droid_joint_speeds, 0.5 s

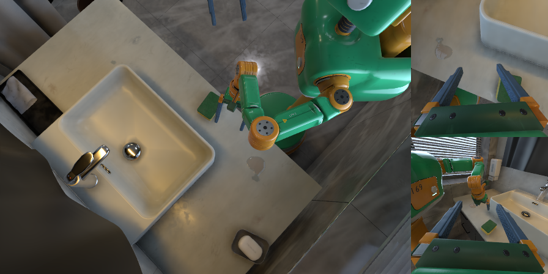R joints 49 48 -21 88 -44 90 -57, 347 -90 305, -14 97 -18, 99 14 -2, 80. L joints 98 30 -106 119 -101 104 159, 339 184 109, 16 47 -87, 94 -33 0, 80. Torso joints 777. Camera 414 422 1109, 1 -19 -98, -100 1 -1

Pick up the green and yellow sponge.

[-0.01, 0.00, 0.00, 0.00, 0.00, 0.00, 0.00, 0.00, -0.14, -0.75, -0.01, -0.80, -0.10, -0.21, -0.50, 0.01, 0.001]
